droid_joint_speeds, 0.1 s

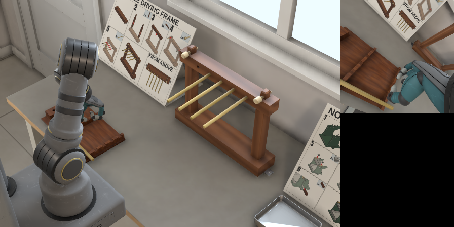R joints -1 22 54 128 127 -47 -75, 299 239 107, -31 2 -95, 92 -24 -31, 11, tips 14 23 91, 15 56 91, 6 36 62. Torso joints 551. Base. Camera -356 -891 1280, 49 56 -67, 74 -67 -2

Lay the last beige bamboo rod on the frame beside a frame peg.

[-0.38, 0.32, -0.24, 0.10, -0.56, 0.27, 0.46, 0.87, 0.000, 0.000, 0.000, 0.000, 0.000, 0.000, 0.000, 0.000, 0.000, 0.000, 0.000, 0.000, 0.00]
